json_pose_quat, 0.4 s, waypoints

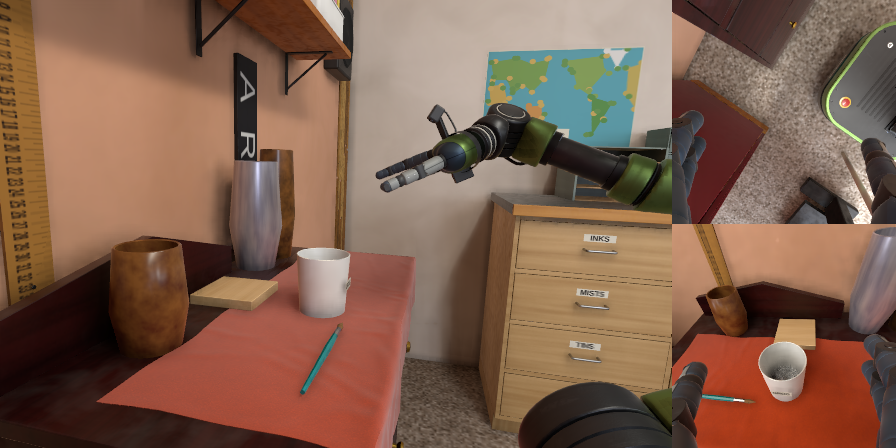R 548 -187 1128, 89 16 -42, 17 -98 1, 126, tips 0 -75 146, 12 74 147, -12 74 147. L 345 231 778, 15 -8 -99, -87 -48 -9, 126, tips 0 75 145, 12 -74 147, -12 -74 147. Camera 475 492 1164, 23 -96 -16, -97 -24 3
{"right": {"position": [0.548, -0.187, 1.128], "rotation": [0.045, -0.840, -0.075, -0.535], "gripper": 0.126, "thumb": [0.000, -0.075, 0.146], "index": [0.012, 0.074, 0.147], "middle": [-0.012, 0.074, 0.147]}, "left": {"position": [0.345, 0.231, 0.778], "rotation": [0.005, -0.856, 0.510, -0.084], "gripper": 0.126, "thumb": [0.000, 0.075, 0.145], "index": [0.012, -0.074, 0.147], "middle": [-0.012, -0.074, 0.147]}}

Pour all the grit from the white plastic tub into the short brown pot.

{"right": {"position": [0.548, -0.187, 1.077]}, "left": {"position": [0.345, 0.231, 0.728], "rotation": [0.005, -0.856, 0.510, -0.085]}}
